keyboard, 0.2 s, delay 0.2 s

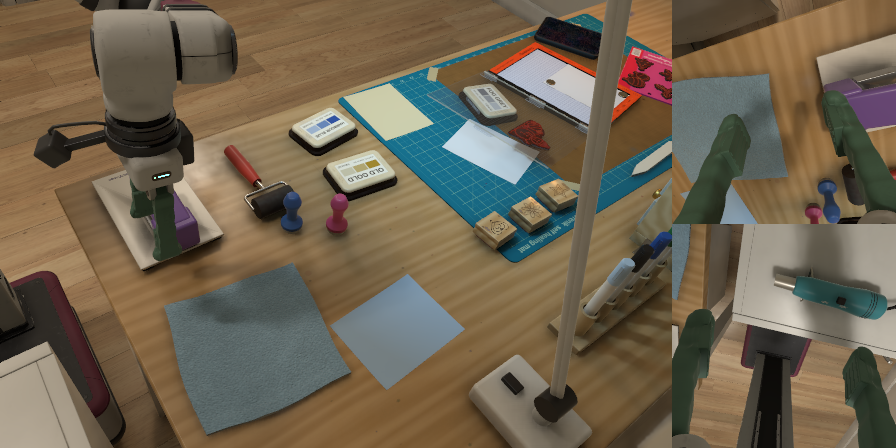R -277 314 160, 0 100 0, -82 0 -57, 100. L -164 473 404, -5 100 -8, -54 4 84, 59. Camera 1357, 7 75 66, 100 -9 0

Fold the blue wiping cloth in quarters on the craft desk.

L> d7 f12 s17 k1 q14 x12
